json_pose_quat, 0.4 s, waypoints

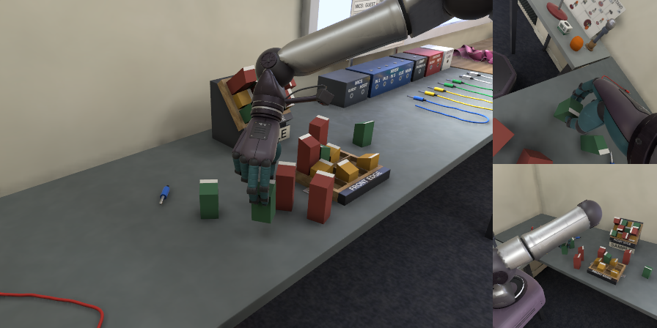R 557 148 100, 0 0 -100, -48 88 0, 33, tips 15 23 124, 24 71 125, 7 71 125, -10 40 59, -21 40 53. Base. Camera 96 614 502, 65 -60 -46, -67 -74 0
{"arm": {"position": [0.557, 0.148, 0.100], "rotation": [0.002, 0.249, -0.969, 0.001], "gripper": 0.033, "thumb": [0.015, 0.023, 0.124], "index": [0.024, 0.071, 0.125], "middle": [0.007, 0.071, 0.125], "ring": [-0.010, 0.040, 0.059], "little": [-0.021, 0.040, 0.053]}, "base": [0.000, 0.000, 0.000]}

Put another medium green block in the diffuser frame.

{"arm": {"position": [0.559, 0.105, 0.160], "rotation": [0.001, 0.085, -0.996, 0.000], "gripper": 0.018, "thumb": [0.016, 0.039, 0.120], "index": [0.023, 0.062, 0.123], "middle": [0.006, 0.063, 0.123], "ring": [-0.010, 0.041, 0.057], "little": [-0.021, 0.041, 0.052]}}
